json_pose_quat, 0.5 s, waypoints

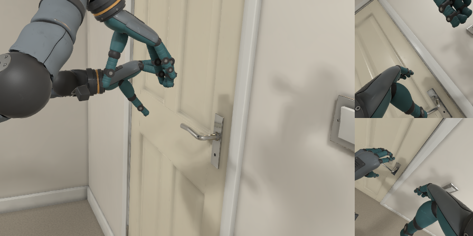R 503 -134 1222, 0 0 -100, 100 0 0, 96, tips 15 -12 123, 21 106 124, 4 106 125, -13 107 122, -28 104 102. L 625 38 1148, 82 -13 -55, -55 8 -83, 96, tips 15 11 123, 21 -105 124, 4 -106 125, -13 -106 122, -28 -104 102. Camera 253 -829 1387, 42 85 -31, 90 -42 6
{"right": {"position": [0.503, -0.134, 1.222], "rotation": [0.000, -0.707, -0.707, 0.001], "gripper": 0.096, "thumb": [0.015, -0.012, 0.123], "index": [0.021, 0.106, 0.124], "middle": [0.004, 0.106, 0.125], "ring": [-0.013, 0.107, 0.122], "little": [-0.028, 0.104, 0.102]}, "left": {"position": [0.625, 0.038, 1.148], "rotation": [0.306, -0.577, 0.667, -0.359], "gripper": 0.096, "thumb": [0.015, 0.011, 0.123], "index": [0.021, -0.105, 0.124], "middle": [0.004, -0.106, 0.125], "ring": [-0.013, -0.106, 0.122], "little": [-0.028, -0.104, 0.102]}}

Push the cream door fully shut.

{"done": true}
